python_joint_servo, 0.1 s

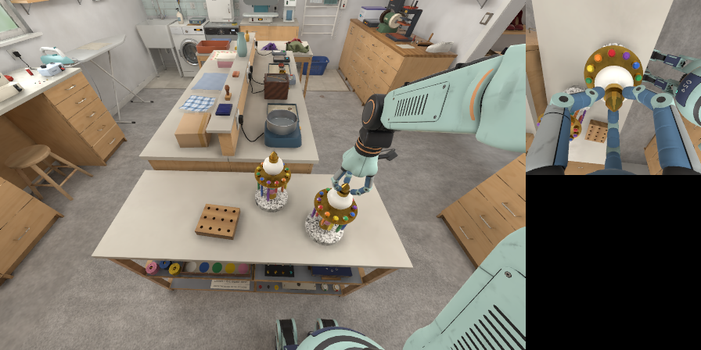R joints 7 6 109 1 57 -168, 406 -55 287, 0 -1 -100, -94 33 0, 31, tips 0 -23 146, 20 12 146, -21 12 147. Torso joints 274. Base. Camera 51 210 742, 66 0 -75, 0 -100 0
arm.servo_j([0.131, 0.099, 1.911, 0.012, 0.991, -2.937])
arm.gripper.move(0.031)
arm.move_thumb(0.000, -0.023, 0.146)
arm.move_index(0.020, 0.012, 0.146)
arm.move_middle(-0.021, 0.012, 0.147)
torso.move(0.274)
base.move(0.000, 0.000, 0.000)

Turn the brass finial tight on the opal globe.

arm.servo_j([0.128, 0.099, 1.911, 0.012, 0.991, -2.917])
arm.gripper.move(0.023)
arm.move_thumb(0.000, -0.020, 0.146)
arm.move_index(0.017, 0.010, 0.146)
arm.move_middle(-0.017, 0.010, 0.147)
